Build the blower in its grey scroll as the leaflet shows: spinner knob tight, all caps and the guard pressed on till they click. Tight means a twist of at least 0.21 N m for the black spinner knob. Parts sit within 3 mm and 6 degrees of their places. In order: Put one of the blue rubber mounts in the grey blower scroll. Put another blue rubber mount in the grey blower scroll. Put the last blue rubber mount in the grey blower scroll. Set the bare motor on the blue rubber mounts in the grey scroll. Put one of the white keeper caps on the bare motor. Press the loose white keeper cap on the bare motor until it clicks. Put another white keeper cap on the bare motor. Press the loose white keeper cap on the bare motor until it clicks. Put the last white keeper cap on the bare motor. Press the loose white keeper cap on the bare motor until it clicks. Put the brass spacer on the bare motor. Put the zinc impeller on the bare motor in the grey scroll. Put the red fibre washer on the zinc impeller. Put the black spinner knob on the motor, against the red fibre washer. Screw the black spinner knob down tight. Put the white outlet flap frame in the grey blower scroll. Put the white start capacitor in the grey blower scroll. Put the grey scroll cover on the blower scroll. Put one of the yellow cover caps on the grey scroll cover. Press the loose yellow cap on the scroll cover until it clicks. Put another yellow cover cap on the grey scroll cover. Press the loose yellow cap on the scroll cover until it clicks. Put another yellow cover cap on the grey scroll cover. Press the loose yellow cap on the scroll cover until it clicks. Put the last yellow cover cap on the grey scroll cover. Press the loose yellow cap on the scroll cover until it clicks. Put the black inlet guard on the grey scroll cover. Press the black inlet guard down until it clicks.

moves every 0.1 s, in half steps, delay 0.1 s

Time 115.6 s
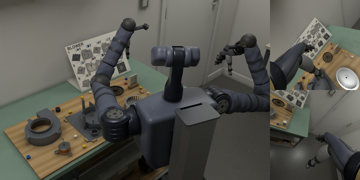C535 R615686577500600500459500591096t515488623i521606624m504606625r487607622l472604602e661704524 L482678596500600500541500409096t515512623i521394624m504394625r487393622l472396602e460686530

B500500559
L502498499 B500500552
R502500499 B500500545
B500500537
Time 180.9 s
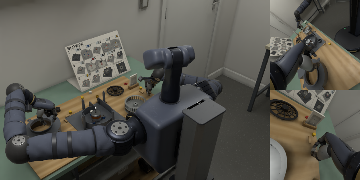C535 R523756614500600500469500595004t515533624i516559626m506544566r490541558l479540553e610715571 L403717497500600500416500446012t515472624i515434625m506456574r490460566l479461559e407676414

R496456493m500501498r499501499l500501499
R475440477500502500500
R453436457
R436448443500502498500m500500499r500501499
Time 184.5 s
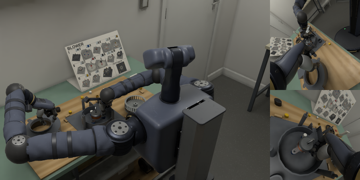C535 R459750553500600500478500598005t514532624i516559626m507545563r490543556l478541551e532698573 L403717497500600500416500446012t515472624i515434625m506456574r490460566l479461559e407675413

R500494500t500498500i499502500
R500484498t500497500i499504500
R500476498t500495500i499507500m500500502r500499501l500499501
R500482500t501497500r500497503l501498503
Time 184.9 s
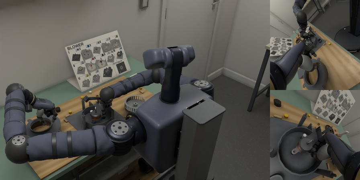C535 R459747553500600500478500598009t514529624i515562626m507545563r490543556l478541551e531697573 L403717497500600500416500446012t515472624i515434625m506456574r490460566l479461559e407675413

Rt501499500i500503499m500499507r500498506l500498505
Rm500497506
R500500500m500499507r500500503l500500502
Rt500505500i500496500m499500506r500500505l501500504
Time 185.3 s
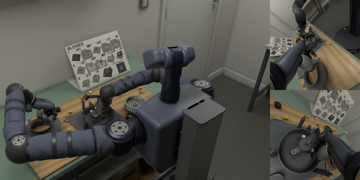C535 R459746553500600500478500598013t515527624i515566625m507543569r490540561l478539555e531696573 L403717497500600500416500446012t515472624i515434625m506456574r490460566l479461559e407675413

R502500499
R505502497t500505500i500496500
Rt500504500i500495500
R502504500t500504500
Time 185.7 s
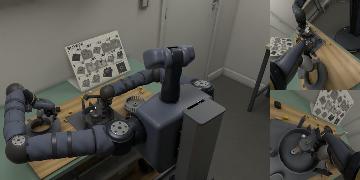C535 R459746552500600500478500598006t515532624i515563625m506543574r490540566l479539559e531696573 L403717497500600500416500446012t515472624i515434625m506456574r490460566l479461559e407675413

R502508500t500504500i501495500
R502510500t500504500i501495500
R500510500t500504500i501495500
R500510502t500504498i500495498m500500499
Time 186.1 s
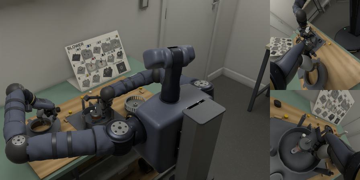C535 R459747552500600500478500598000t515536624i516558626m506543575r490540566l479539559e532697573 L403717497500600500416500446012t515472624i515434625m506456574r490460566l479461559e407675413

R500512500t501507497i501493497m500500498r500500498l500500499
R500514500m501500497l500500498
Ri501495498r500500497
Rm500500498
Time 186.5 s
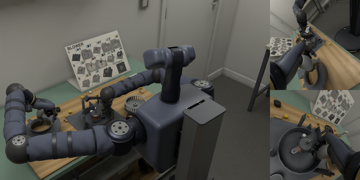C535 R459748553500600500478500598000t515536624i516556625m506544572r490540564l479539558e532698573 L403717497500600500416500446012t515472624i515434625m506456574r490460566l479461559e407675413

hold
hold
R502490500t501503499i501497499 L499478504t500501500i500499500
R503468503t500499500i500499500e500464508 L501458511
R518442511500502500500t499496501i499503501m500500501e510422519 L512460536502490500500e497482522
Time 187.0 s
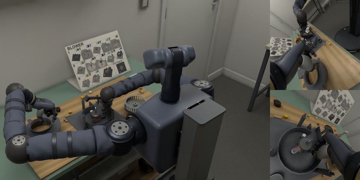C535 R459746553500600500478500598000t515539623i517554624m506544571r490540563l479539557e532695573 L403714497500600500416500446013t515473624i515434625m506456574r490460566l479461559e407674414

R538428522500506500500t499489501i498511501m500500502r500500502l500500501e524398527 L519476565503478503500e495482528
R559438535500512500500t500491501l500500502e545398528 L524498584505470503500e493490535
R575456548500516500500i499508500m500500502r500500502e563416530 L525518597507468504500e494494542
R579468555498516500500e574430527 L526526603507466504500
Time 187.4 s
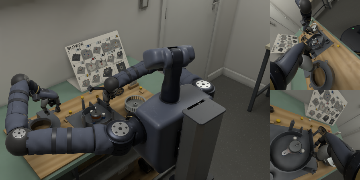C535 R467735557500600501483499599008t514530624i515562625m506544573r490540565l478539558e537678578 L406710509498600502425500434013t515473624i515434625m506456574r490460566l479461559e406672420

R579470555498516500500r500500501e579450524 L525526605507466504500
R580468553500516500500t500499500e583472523 L528526604507466504500
R580468551500516500500e584484519 L528526602509466504500
R579468548500516498500e582468510 L528526602509466504500
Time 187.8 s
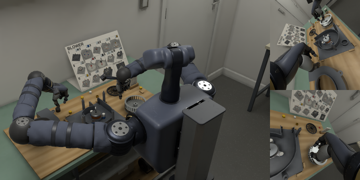C535 R484728569499600500495500600012t515528624i515566625m506544574r490540566l478539559e554667584 L411716532495600505443501418013t515473624i515434625m506456574r490460566l479461559e405670432

R579470547500516498500e583462504 L528530602509466504500
R581470549498518500500e590476502 L528530602509466504500
R582472553498518500500e591488498 L531530600507466506500
R583472554500516498500 L532530603504466507500
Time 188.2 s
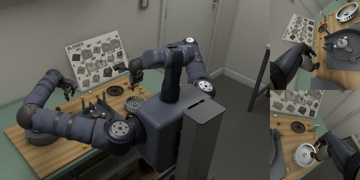C535 R504720581499600499509501600012t515528624i515566625m506544574r490540566l478539559e579661585 L418723556489599509468505405013t515473624i515434625m506456574r490460566l479461559e408667454

R582470553500516498500 L530528604504466507500
R582468551500516500500 L530528604506466508500
R581470549500516500500 L532530605506466510500
R577484548500516498500 L531530607504466509500
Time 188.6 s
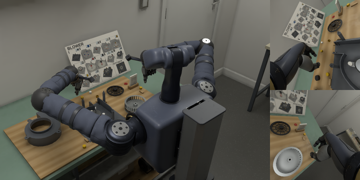C535 R522713592499600500521501598012t515528624i515566625m506544574r490540566l478539559e598663582 L424729579482598508492507401013t515473624i515434625m506456574r490460566l479461559e418666477

R567502544500514498500e560512482 L527530606504466507500e580520611
R540520529500510500500 L525532605504466507500e593530606
R516530512 L524534601504468509500
R503524503 L522544584504472507500e602572585
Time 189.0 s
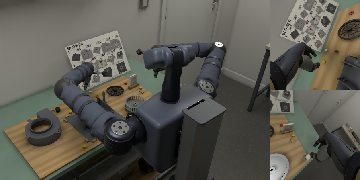C535 R533715600499600499530501595013t515527624i515566625m506544574r490540566l478539559e607666579 L430735601476597505517509402013t515473624i515434625m506456574r490460566l479461559e438673500

Re502504500 L518552566504476507500e599588564
L509556537503486505500e574578541
R499498498 L503552513501494502500e542554515
L496534501e516530504
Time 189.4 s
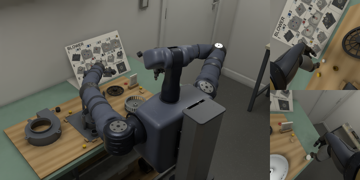C535 R534717600499600499530501595013t515527624i515566625m506544574r490540566l478539559e607666579 L433746613472596503530511405013t515473624i515434625m506456574r490460566l479461559e453688509

Le504512501
hold
hold
L498514500
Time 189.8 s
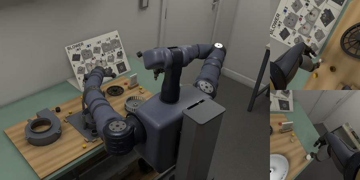C535 R533717600499600500530501595013t515527624i515566625m506544574r490540566l478539559e607666579 L433749613472596503530512405013t515473624i515434625m506456574r490460566l479461559e454690510

L498530500e513528499
L498536500e516534500
L498532500e518528502
L500518500
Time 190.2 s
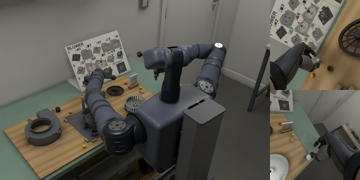C535 R533717600499600500530501595013t515527624i515566625m506544574r490540566l478539559e607666579 L432755613472596503530512405013t515473624i515434625m506456574r490460566l479461559e457695510

L502506500
hold
hold
Lt501497500i500504500
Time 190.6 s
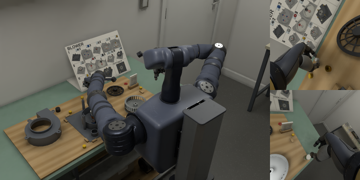C535 R534717600499600500530501595013t515527624i515566625m506544574r490540566l478539559e607666579 L433756613472596503530512405013t514473624i515434625m506456574r490460566l479461559e458696510

Lt501491500
Lt501493500i500504500
Lt501496500i500505500
Lt501497500i500505500
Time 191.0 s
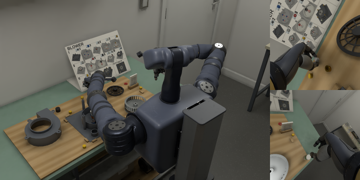C535 R534717600499600500530501595013t515527624i515566625m506544574r490540566l478539559e607666579 L433756613472596503530512405005t514467624i516438626m506456574r490460566l479461559e458696510

Lt501501500i500502500
Lt501496499i500504498m500500499r500500499l500500499
Lt501492497i501507497m500500497r500500497l500500497
Ll501500497
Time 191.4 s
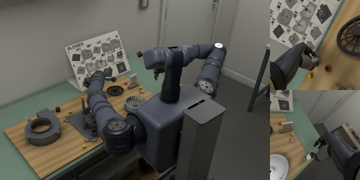C535 R534717600499600500530501595013t515527624i515566625m506544574r490540566l478539559e607666579 L433756613472596503530512405004t514467624i516440625m506456574r490460565l479461559e458696510

Lt502491498i501506498m500500497r500500497
Lt502494499i501505499m500500497r500500497l501499498
Lt502495499m500500497l500500498
Lt502494499m500500497r500500497l500500498
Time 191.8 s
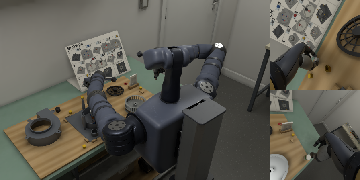C535 R534717600499600500530501595013t515527624i515566625m506544574r490540566l478539559e607666579 L433756613472596503530512405003t514466624i516440625m506456570r490460561l479460556e458696510

Lt502493498i501507498m500500497r500500497l500500498
Lm500500497l500499498
L498498500t502492498i501508498m500500497r500499498l500499498
L499482498m500500497
L499460496502498500500t501493498i500507498l500499499
